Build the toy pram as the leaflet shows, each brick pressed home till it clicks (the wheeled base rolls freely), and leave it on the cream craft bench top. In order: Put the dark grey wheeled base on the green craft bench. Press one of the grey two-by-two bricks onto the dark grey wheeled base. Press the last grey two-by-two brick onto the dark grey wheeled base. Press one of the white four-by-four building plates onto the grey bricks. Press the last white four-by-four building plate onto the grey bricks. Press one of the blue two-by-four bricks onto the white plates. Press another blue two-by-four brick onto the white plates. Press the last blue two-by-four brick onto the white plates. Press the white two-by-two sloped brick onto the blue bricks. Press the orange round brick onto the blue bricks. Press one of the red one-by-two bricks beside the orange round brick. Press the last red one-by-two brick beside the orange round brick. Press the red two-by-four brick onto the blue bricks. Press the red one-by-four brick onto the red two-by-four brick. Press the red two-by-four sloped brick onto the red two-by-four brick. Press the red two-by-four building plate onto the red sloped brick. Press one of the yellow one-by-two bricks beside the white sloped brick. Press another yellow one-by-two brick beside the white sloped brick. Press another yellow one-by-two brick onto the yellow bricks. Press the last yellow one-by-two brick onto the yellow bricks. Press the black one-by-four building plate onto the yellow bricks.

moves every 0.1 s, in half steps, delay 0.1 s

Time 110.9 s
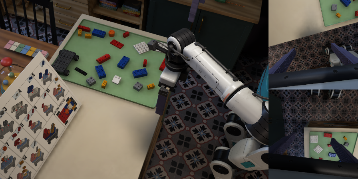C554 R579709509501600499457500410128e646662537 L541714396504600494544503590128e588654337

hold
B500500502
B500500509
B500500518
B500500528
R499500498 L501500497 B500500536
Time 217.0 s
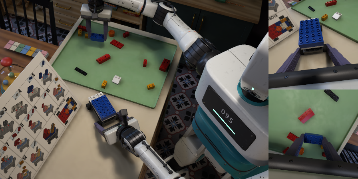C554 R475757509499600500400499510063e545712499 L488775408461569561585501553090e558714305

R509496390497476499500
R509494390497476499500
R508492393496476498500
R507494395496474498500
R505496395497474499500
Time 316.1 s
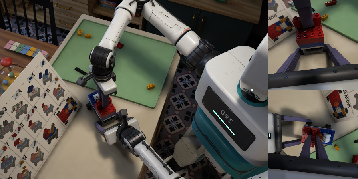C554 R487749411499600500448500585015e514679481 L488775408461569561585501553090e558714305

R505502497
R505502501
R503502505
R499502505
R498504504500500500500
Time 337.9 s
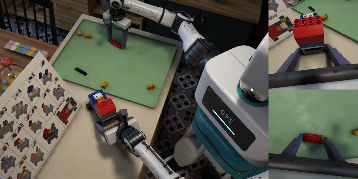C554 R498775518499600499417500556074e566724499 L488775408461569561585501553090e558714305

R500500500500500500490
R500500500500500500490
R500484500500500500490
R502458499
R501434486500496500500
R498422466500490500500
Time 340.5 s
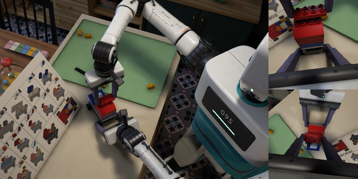C554 R487743414501600500414501450063e515680482 L488775408461569561585501553090e558714305

R497500495
hold
hold
hold
R500500500
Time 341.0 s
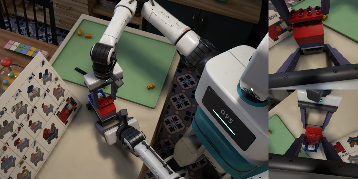C554 R487743413501600499414500448063e514678480 L488775408461569561585501553090e558714305

hold
R500504500
R498510501
R499514503
R498512501
R497508499
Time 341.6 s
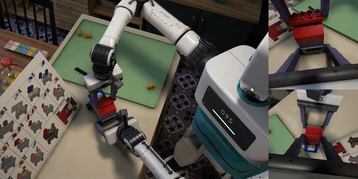C554 R487745413501600499414501448063e513679480 L488775408461569561585501553090e558714305

R497506499
hold
R497508502
R496508500
R495508499
R495508496
R500510496
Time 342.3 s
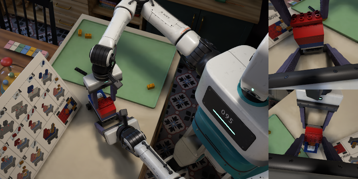C554 R486745413502600499414501448063e513679479 L488775408461569561585501553090e558714305

R503510498
R503510501
R500510504498500501500
R498510504
R497510502
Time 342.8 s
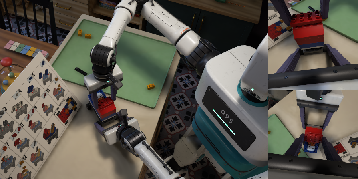C554 R487745413501600499414500448063e513679480 L488775408461569561585501553090e558714305

R497512499
R499516498
R500522500
R500526500
R499530503
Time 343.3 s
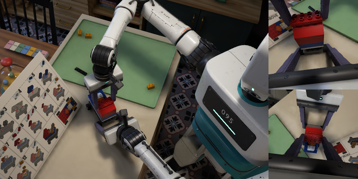C554 R487746413501600499414500448063e513679480 L488775408461569561585501553090e558714305

R499532503
R501530502
R502526499
R503524501
hold
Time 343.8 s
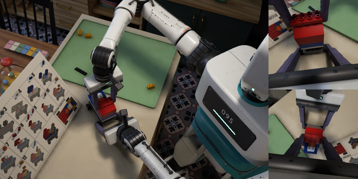C554 R487747413501600499414500448063e513679480 L488775408461569561585501553090e558714305

hold
R501518502
R500510500
R500504500
hold
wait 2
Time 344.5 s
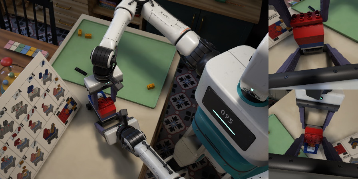C554 R487747413501600499414500448063e514679480 L488775408461569561585501553090e558714305

R500502500
hold
hold
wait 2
R499502498
R499502498500502500500
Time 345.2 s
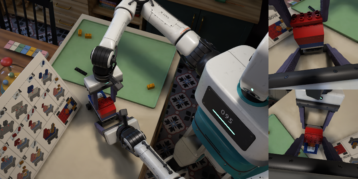C554 R487747413501600499414500448063e513679480 L488775408461569561585501553090e558714305

R500502496
R501502495
R504502495
R506502499
hold
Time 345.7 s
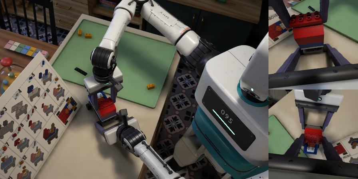C554 R487747412501600499414500449063e513678479 L488775408461569561585502553090e558714305

R504504502
R500504504
R500504504
R497504502
R496504500
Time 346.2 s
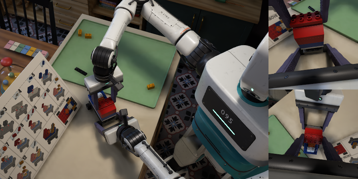C554 R487747412501600499414500449063e514679480 L488775408461569561585502553090e558714305

R496504498
R498504497
R500504496
R502504496
R506504499
